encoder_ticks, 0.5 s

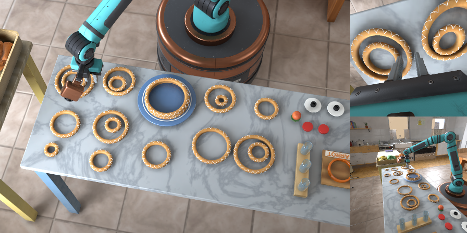R joints 25 16 98 0 67 -35, 721 -308 39, 0 0 -100, -17 98 0, 27. Camera 1485 315 1620, -41 -15 -90, -33 94 -1
2332,2225,3159,2047,2805,1650,27

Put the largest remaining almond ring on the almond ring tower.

2328,2231,3162,2047,2796,1654,27
